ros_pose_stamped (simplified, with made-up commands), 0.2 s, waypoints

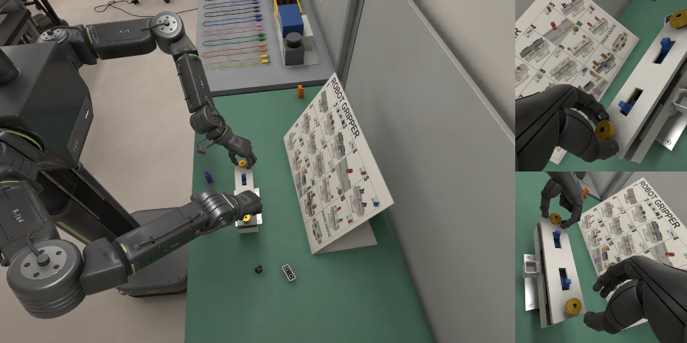R 561 -226 176, -1 0 -100, 72 69 0, 28, tips 13 19 104, 20 60 106, 6 59 105, -9 34 55, -18 33 50. L 552 -23 123, 0 0 -100, -94 33 0, 28, tips 13 -18 105, 20 -60 105, 5 -59 105, -9 -34 55, -18 -33 50. Base. Camera 614 -592 912, -2 56 -83, 100 -7 -7
right_pose: {position: {x: 0.5607, y: -0.2259, z: 0.1764}, orientation: {x: -0.393, y: -0.920, z: 0.001, w: 0.003}}
right_gripper: {position: 0.0280}
right_thumb: {thumb_x: 0.0128, thumb_y: 0.0188, thumb_z: 0.1045}
right_index: {index_x: 0.0202, index_y: 0.0597, index_z: 0.1056}
right_middle: {middle_x: 0.0055, middle_y: 0.0592, middle_z: 0.1049}
right_ring: {ring_x: -0.0085, ring_y: 0.0342, ring_z: 0.0549}
right_little: {little_x: -0.0183, little_y: 0.0325, little_z: 0.0498}
left_pose: {position: {x: 0.5522, y: -0.0228, z: 0.1226}, orientation: {x: -0.579, y: 0.815, z: -0.002, w: 0.000}}
left_gripper: {position: 0.0284}
left_thumb: {thumb_x: 0.0128, thumb_y: -0.0184, thumb_z: 0.1048}
left_index: {index_x: 0.0197, index_y: -0.0595, index_z: 0.1054}
left_middle: {middle_x: 0.0051, middle_y: -0.0594, middle_z: 0.1050}
left_ring: {ring_x: -0.0086, ring_y: -0.0344, ring_z: 0.0551}
left_little: {little_x: -0.0176, little_y: -0.0329, little_z: 0.0497}
base: {forward: 0.0000, left: 0.0000, turn_left: 0.000}

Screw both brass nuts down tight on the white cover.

right_pose: {position: {x: 0.5604, y: -0.2258, z: 0.1759}, orientation: {x: -0.394, y: -0.919, z: -0.001, w: 0.002}}
right_gripper: {position: 0.0282}
right_thumb: {thumb_x: 0.0129, thumb_y: 0.0190, thumb_z: 0.1045}
right_middle: {middle_x: 0.0055, middle_y: 0.0592, middle_z: 0.1056}
right_ring: {ring_x: -0.0085, ring_y: 0.0341, ring_z: 0.0544}
right_little: {little_x: -0.0180, little_y: 0.0326, little_z: 0.0485}
left_pose: {position: {x: 0.5543, y: -0.0235, z: 0.1223}, orientation: {x: -0.578, y: 0.816, z: -0.002, w: 0.001}}
left_gripper: {position: 0.0254}
left_thumb: {thumb_x: 0.0127, thumb_y: -0.0215, thumb_z: 0.1048}
left_index: {index_x: 0.0196, index_y: -0.0570, index_z: 0.1054}
left_middle: {middle_x: 0.0051, middle_y: -0.0569, middle_z: 0.1050}
left_ring: {ring_x: -0.0087, ring_y: -0.0344, ring_z: 0.0546}
left_little: {little_x: -0.0177, little_y: -0.0329, little_z: 0.0494}
base: {forward: -0.0001, left: 0.0001, turn_left: 0.001}
